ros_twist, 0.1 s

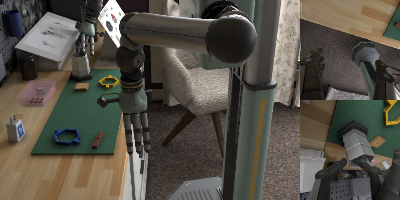R 538 -556 129, 42 29 -86, -36 92 14, 13, tips 0 -16 145, 23 102 129, 0 14 146, -23 101 131. L 379 340 215, 0 0 -100, 0 -100 0, 126, tips 0 76 145, 23 -74 147, 0 -74 147, -23 -74 147. Base. Camera 470 1270 841, -13 -86 -49, -99 17 -3

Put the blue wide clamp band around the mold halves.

right_twist: {linear: {x: -0.001, y: -0.005, z: 0.031}, angular: {x: 0.00, y: 0.00, z: 0.00}}
right_gripper: {position: 0.013}
right_thumb: {thumb_x: 0.000, thumb_y: 0.000, thumb_z: 0.000}
right_index: {index_x: 0.000, index_y: 0.000, index_z: 0.000}
right_middle: {middle_x: 0.000, middle_y: 0.000, middle_z: 0.000}
right_ring: {ring_x: 0.000, ring_y: 0.000, ring_z: 0.000}
left_twist: {linear: {x: 0.000, y: 0.000, z: 0.000}, angular: {x: 0.00, y: 0.00, z: 0.00}}
left_gripper: {position: 0.126}
left_thumb: {thumb_x: 0.000, thumb_y: 0.000, thumb_z: 0.000}
left_index: {index_x: 0.000, index_y: 0.000, index_z: 0.000}
left_middle: {middle_x: 0.000, middle_y: 0.000, middle_z: 0.000}
left_ring: {ring_x: 0.000, ring_y: 0.000, ring_z: 0.000}
cmd_vel: {linear: {x: 0.000, y: 0.000}, angular: {z: 0.00}}
